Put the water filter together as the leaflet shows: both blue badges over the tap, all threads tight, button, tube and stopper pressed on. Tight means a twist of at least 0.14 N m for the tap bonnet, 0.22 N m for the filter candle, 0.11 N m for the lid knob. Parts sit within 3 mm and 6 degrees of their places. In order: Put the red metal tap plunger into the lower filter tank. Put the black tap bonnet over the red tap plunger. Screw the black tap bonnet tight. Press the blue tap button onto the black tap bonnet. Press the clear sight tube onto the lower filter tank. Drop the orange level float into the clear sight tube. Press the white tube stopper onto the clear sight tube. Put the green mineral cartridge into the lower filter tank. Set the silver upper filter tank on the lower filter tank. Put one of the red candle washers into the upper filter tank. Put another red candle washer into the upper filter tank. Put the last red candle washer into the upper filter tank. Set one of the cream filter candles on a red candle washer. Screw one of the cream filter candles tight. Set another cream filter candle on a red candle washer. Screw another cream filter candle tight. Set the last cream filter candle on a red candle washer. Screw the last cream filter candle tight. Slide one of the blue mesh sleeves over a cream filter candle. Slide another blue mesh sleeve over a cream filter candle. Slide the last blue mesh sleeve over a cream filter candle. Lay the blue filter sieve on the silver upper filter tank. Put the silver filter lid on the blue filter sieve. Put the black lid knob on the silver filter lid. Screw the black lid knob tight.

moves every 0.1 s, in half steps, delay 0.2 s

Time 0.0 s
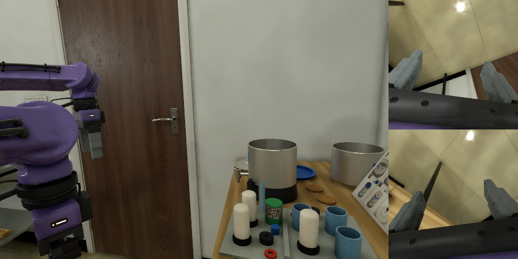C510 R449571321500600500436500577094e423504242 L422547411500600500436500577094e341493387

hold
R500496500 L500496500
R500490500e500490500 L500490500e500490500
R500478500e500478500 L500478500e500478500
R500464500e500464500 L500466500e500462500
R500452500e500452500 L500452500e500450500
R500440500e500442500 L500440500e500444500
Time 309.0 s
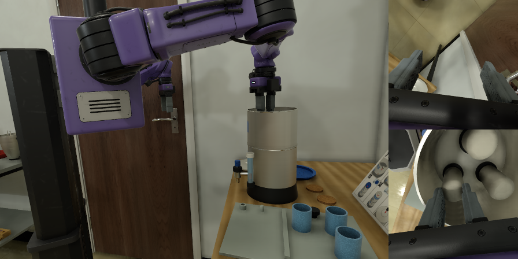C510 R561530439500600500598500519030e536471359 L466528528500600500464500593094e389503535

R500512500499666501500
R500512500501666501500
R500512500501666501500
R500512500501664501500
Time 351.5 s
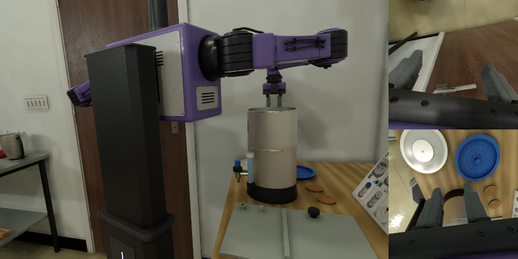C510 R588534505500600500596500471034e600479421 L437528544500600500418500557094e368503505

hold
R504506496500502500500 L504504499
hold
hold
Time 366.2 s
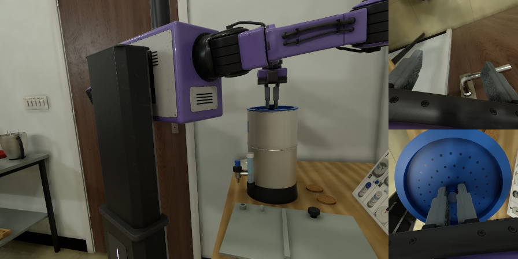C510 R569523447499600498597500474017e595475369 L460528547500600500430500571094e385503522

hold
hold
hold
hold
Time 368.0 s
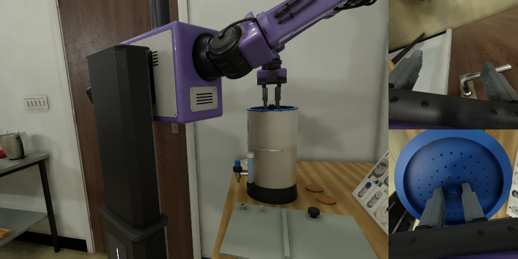C510 R569524447500600497597499474030e585446370 L460528547500600500430500571094e385503522

Re423402530
Re435424528
hold
hold
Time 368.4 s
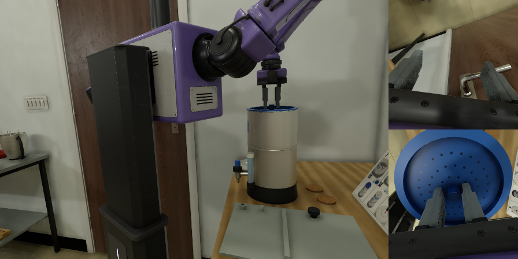C510 R569524447500600497597499474030e575432374 L460528547500600500430500571094e385503522

hold
hold
hold
hold
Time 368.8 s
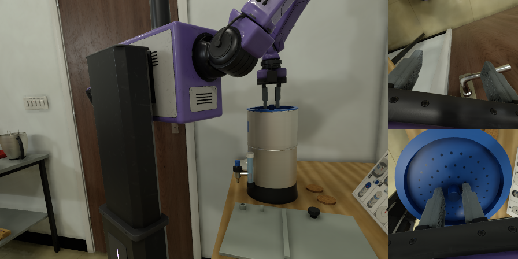C510 R569523447500600497596499474030e572429375 L460528547500600500430500571094e385503522

R499476504500498503500e506510486
R500452511500494503500e516520482
R502440545501480501500e532530507
R504446583500462500500e541524556
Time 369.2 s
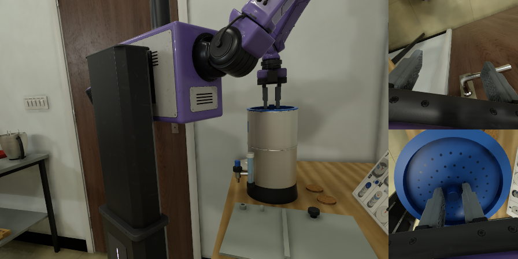C510 R569522448500600497597500474030e573430374 L460528547500600500430500571094e385503522

R503470629500442500500e536512613
R501496664501428501494e524508656
R500526682501420501500
R497548688504418501500
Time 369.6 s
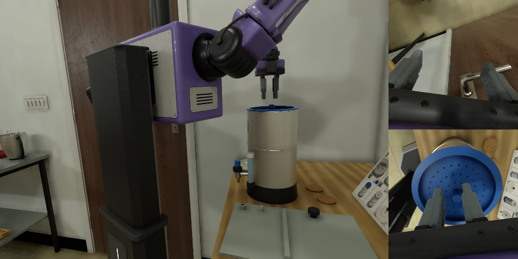C510 R570515459500600497600500493028e578432386 L460528547500600500430500571094e385503522

R498572681504418501500
R498590673504422501500
R500612660504426501500
R500628648504434501500
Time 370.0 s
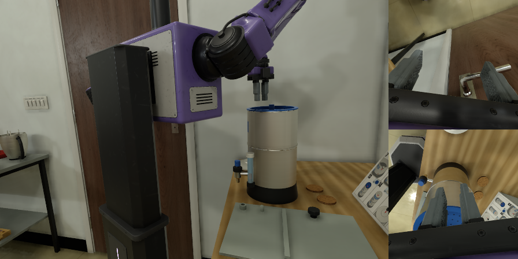C510 R570521487500600497594501535024e578439413 L460528547500600500430500571094e385503523

R499646630504440501500
R500660612504450501500
R499674588506458500500
R499682568506468500500e470634583
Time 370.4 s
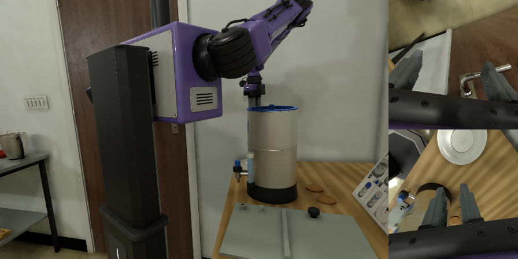C510 R570540509500600497577502564024e576456435 L460528547500600500430500571094e385503523

R500682545504478499500
R500674528504486499500
R498644516
R500610506
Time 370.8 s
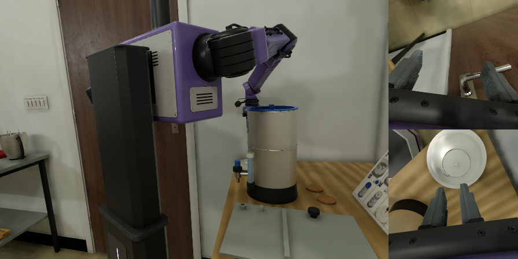C510 R570567520499600498565502576024e571476446 L460528547500600500430500571094e385503522

R500568503501498499500
hold
hold
hold
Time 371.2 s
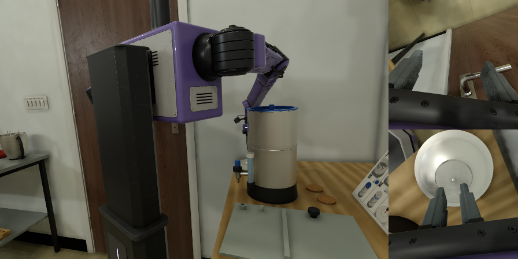C510 R569583521499600499563501578024e569486449 L460528547500600500430500571094e385503522

hold
hold
R503518497
R503536497
R503552497
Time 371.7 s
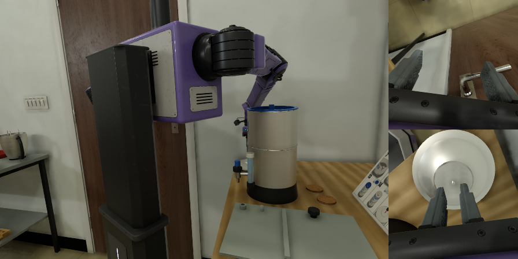C510 R570584521500600499563501578024e568487449 L460528547500600500430500571094e385503522

R501556499
R501550499
R501542499
R501528499
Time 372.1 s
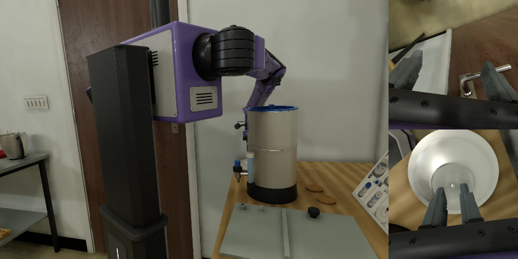C510 R570591521500600499563501578024e566493450 L460528547500600500430500571094e385503522

hold
hold
hold
hold
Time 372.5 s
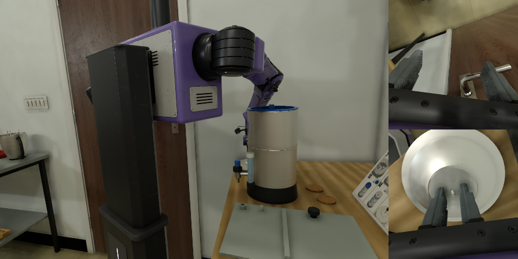C510 R570596521500600499563501578024e565496450 L460528547500600500430500571094e385503522

R499500499500500500476
hold
R500500500
hold
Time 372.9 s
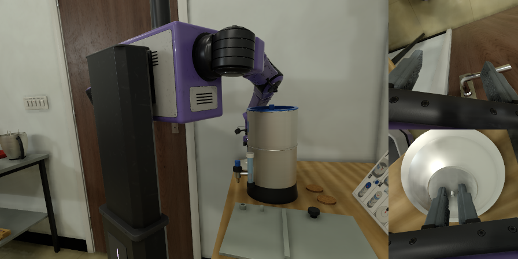C510 R570596521500600499563501578005e565496450 L460528547500600500430500571094e385503522

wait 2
R500470500
R500438500
R500394500
R500366500
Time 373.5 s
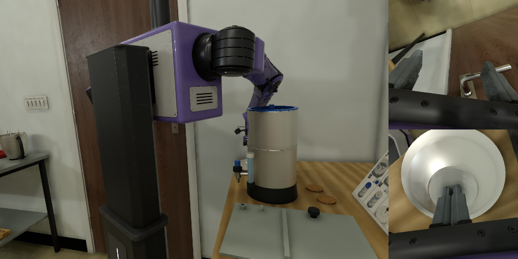C510 R570595521500600499563501578004e566494450 L460528547500600500430500571094e385503522

R499348496e530382479
R499342493
R497340486
R497340480
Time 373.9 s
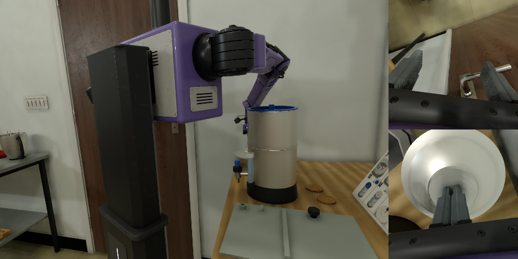C510 R570575521500600500563500578004e571478447 L460528547500600500430500571094e385503522

R495342469500498500500
R493342459
R492346446
R489350438499496501500e508398425
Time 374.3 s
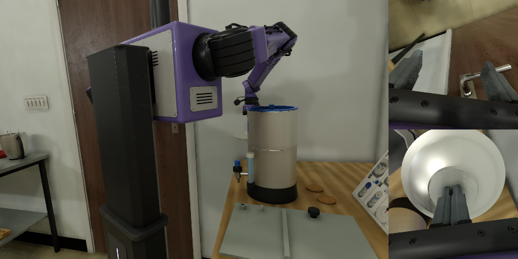C510 R570552518500600500563500578004e574461440 L460528547500600500430500571094e385503522

R488358425e505402417
R487364415499494501500
R484372404
R483380394499494501500
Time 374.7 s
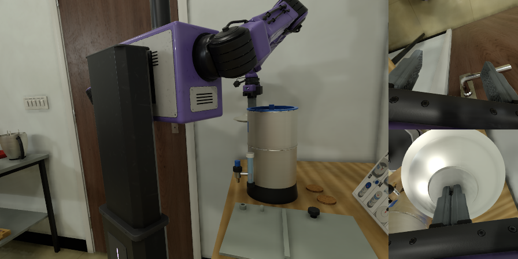C510 R568530509500600500561500579004e576446427 L460528547500600500430500571094e385503522

R481390384497494500500
R480402374497492500500
R479418367497492500500
R477434363499492501500
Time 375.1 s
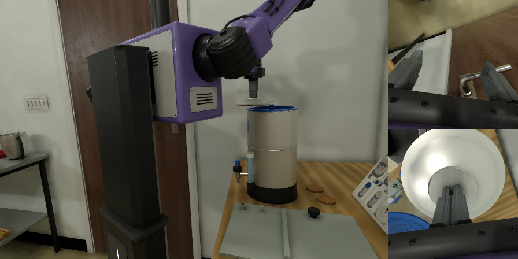C510 R566512493500600501559499581004e577435409 L460528547500600500430500571094e385503522

R480460380
R484484404499494501500
R491498439
R496502467497498500500
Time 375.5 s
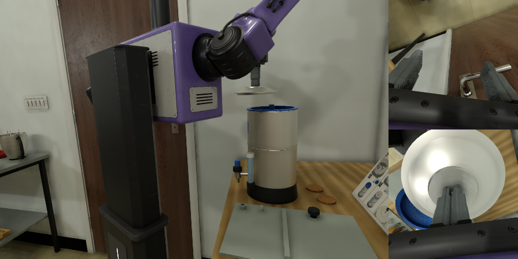C510 R563502474500600501556499583004e578433390 L460528547500600500430500571094e385503522

hold
hold
R499500499
hold
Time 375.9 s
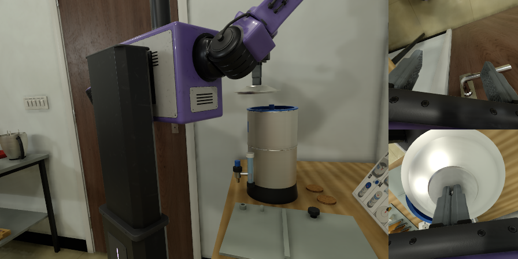C510 R562502468500600500554500584004e578433387 L460528547500600500430500571094e385503522

B500500499
B500500489
B500500471
R501494499 L503496500 B500500452
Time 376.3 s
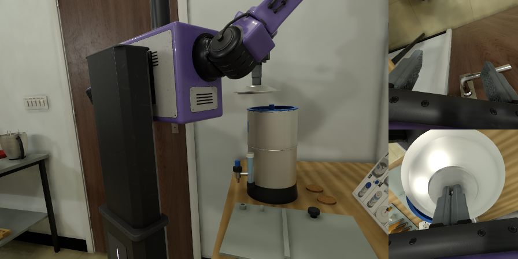C510 R562502468500600500555500584004e578433386 L460528547500600500430500571094e386503523

B500500441
B500500440
B500500448
B500500466
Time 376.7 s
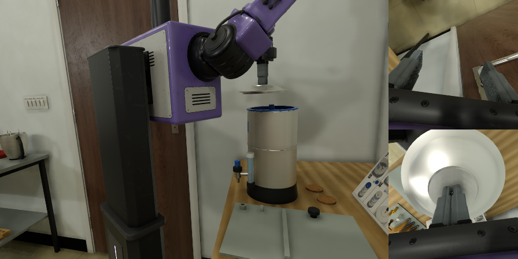C510 R567502455500600500565500576004e572433371 L476528548500600500439500580094e402502534

hold
R496502504 L494506503
hold
hold
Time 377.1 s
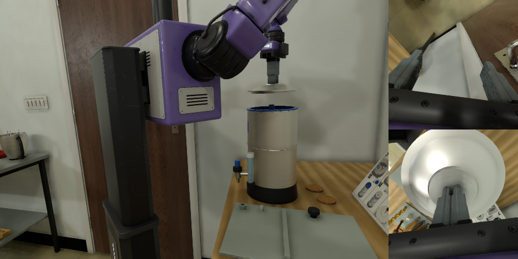C510 R570502447500600500571500570004e568433364 L487528546500600500446500584094e409502538

R501502499
hold
hold
hold
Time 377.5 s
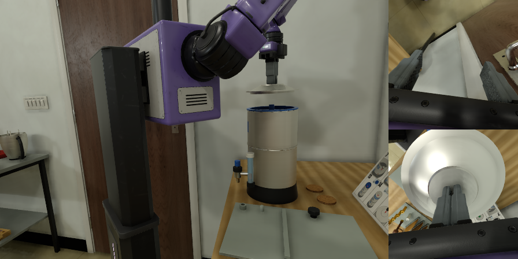C510 R570502447500600500571500571004e569433365 L486528546500600500446500584094e408503538

R497516500
R497534500
R497548500
R499548499
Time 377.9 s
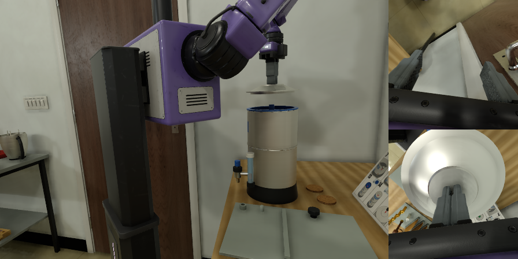C510 R569503448500600500571500571004e569434365 L486528547500600500446500584094e408503538

R499536499
hold
hold
hold
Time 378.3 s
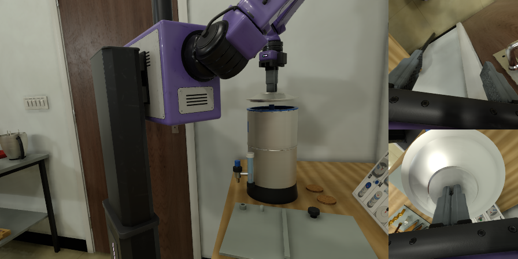C510 R569510447500600500571500571004e571435366 L486528547500600500446500584094e408503538

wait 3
R500498500
R500496500
hold
hold
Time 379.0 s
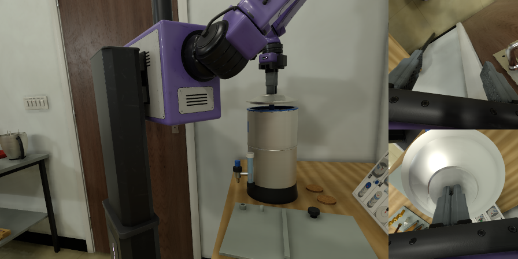C510 R569511447500600500571500571004e571435366 L486528547500600500446500584094e408503538

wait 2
R500502500
R500506500501500499500
R499510499
R500514497
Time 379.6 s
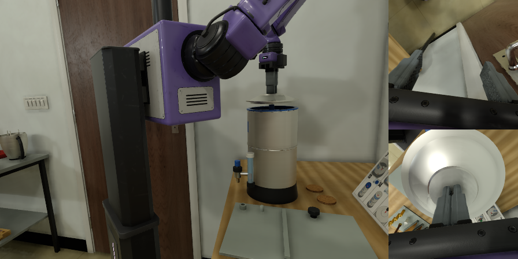C510 R569511447500600500571500571004e571435366 L486528546500600500446500584094e408503538

R500514497
R501514499
R501514499
R500514500
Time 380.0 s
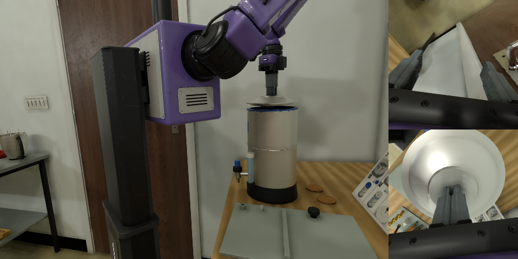C510 R569513447500600500571500571004e572436366 L486528546500600500446500584094e408503538

R500514500
R500512500
R500512500
R500512500
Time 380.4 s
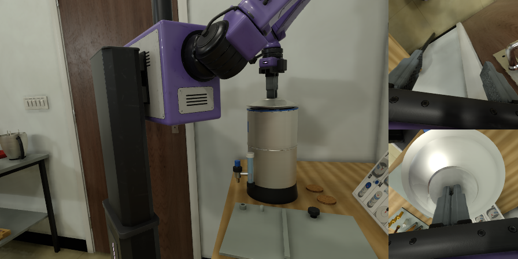C510 R569515447500600500571500571004e572437366 L486528547500600500446500584094e408503538

R499510499
hold
hold
R500500500
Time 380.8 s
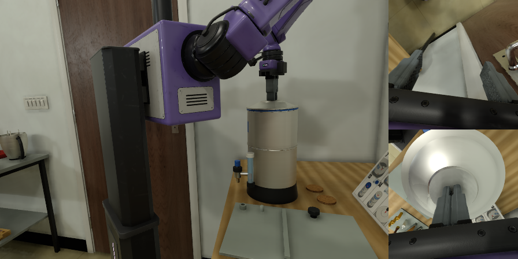C510 R569517447500600500571500571004e573437367 L486528546500600500446500584094e408503538

hold
hold
R500500500501500499516
hold
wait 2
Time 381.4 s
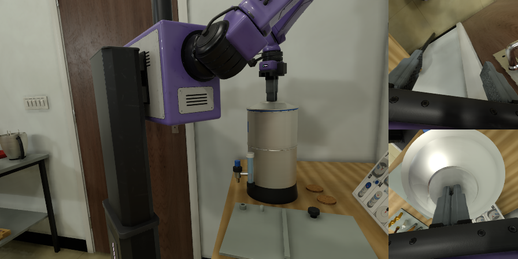C510 R569517447501600500571499571020e573437367 L486528547500600500446500584094e408503538

hold
hold
R503480494500498500500
R506460483500492500500
R517448449500474500500
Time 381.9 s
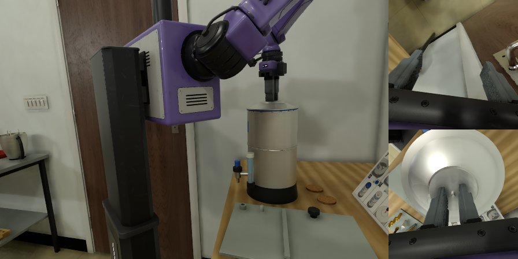C510 R569517447501600501571499571020e573437366 L486528546500600500446500584094e408503538

R529452410500454500500
R542474369499432501500e480560357
R549502342499418501526e487612336
R552538334497414500500e490664336
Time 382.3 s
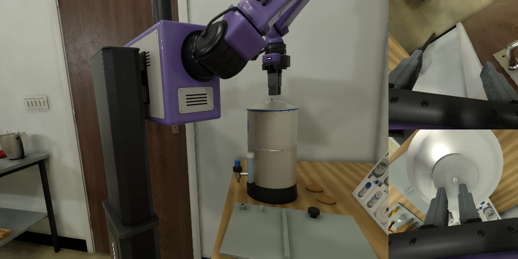C510 R572510440501600501561498580020e570439353 L486529547500600500446500584094e408503538

R550572339497416500500e483702349
R542608360497428500500e470706381
R535636384494440500500
R523660415494456500500
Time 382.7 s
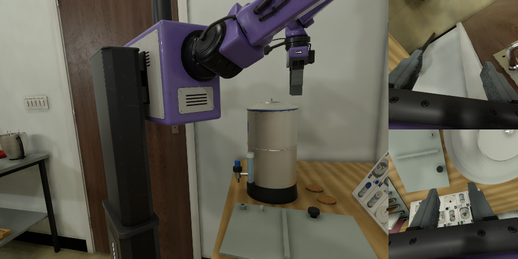C510 R580515415500600502521498598046e568466329 L486528546500600500446500584094e408503538

R515676444496470499500
R507684468496482499500
R503690483
R500690492499496499500
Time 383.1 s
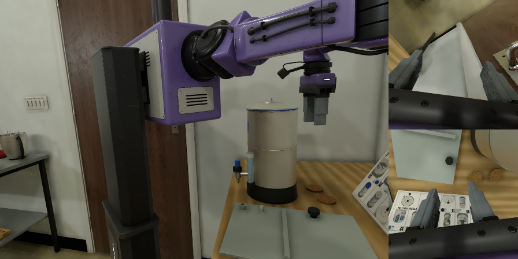C510 R584538403499600501498499600046e562486321 L486528546500600500446500584094e408503538

R499690496e559446549
R497682497e576450574
R497670497
R496640501
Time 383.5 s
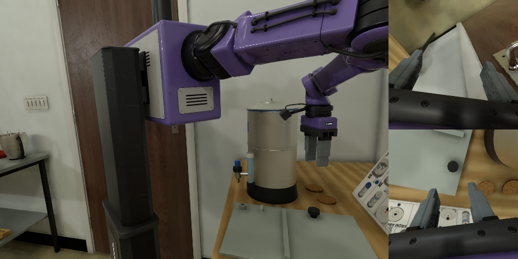C510 R585567401500600499495501600046e568480327 L486528546500600500446500584094e408503538

R496606501
R494564503
R496534501
hold
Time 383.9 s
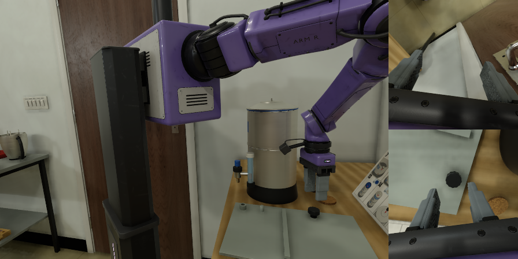C510 R585588401500600499495501600046e578479338 L486528547500600500446500584094e408503538

hold
hold
hold
R501520499
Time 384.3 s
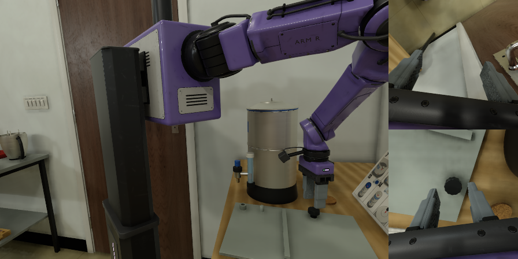C510 R584590401500600500495500600046e578479339 L486528546500600500446500584094e408503538

R501540499
R501552499
R500550500
R501534501
hold
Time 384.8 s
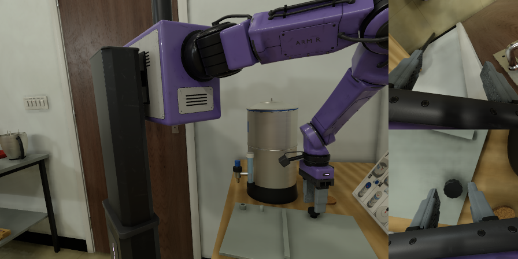C510 R585596401500600500495500600046e581481343 L486528546500600500446500584094e408503538

R500506500
hold
hold
R500500500500500500482
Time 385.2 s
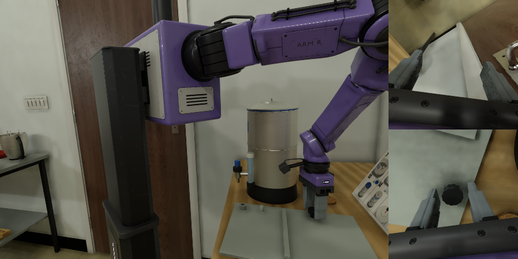C510 R585599401500600500495500600046e582482345 L486528546500600500446500584094e408503538

R500500500
hold
hold
R500500500500500500497
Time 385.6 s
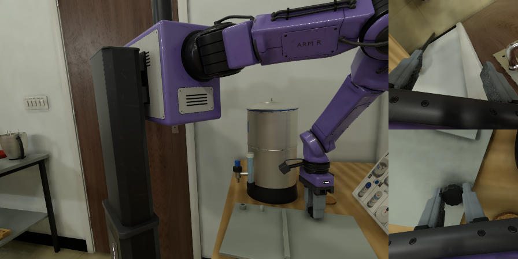C510 R585599401500600500495500600031e582482344 L486528546500600500446500584094e408503538

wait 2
R500470500
R500436500
R501390499e453472429
R500356500e432480407
R499332501e415504396
R496318504
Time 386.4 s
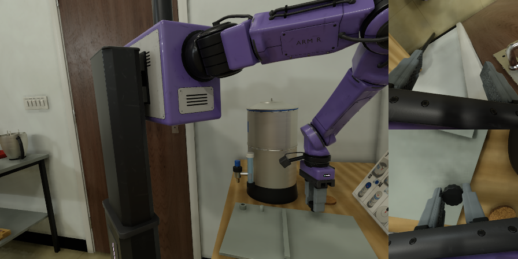C510 R585589401500600500495500600031e576478336 L486528547500600500446500584094e408503538

R491314511499498501500
R489312520499496501500
R486314531499494501500
R483316542499494501500
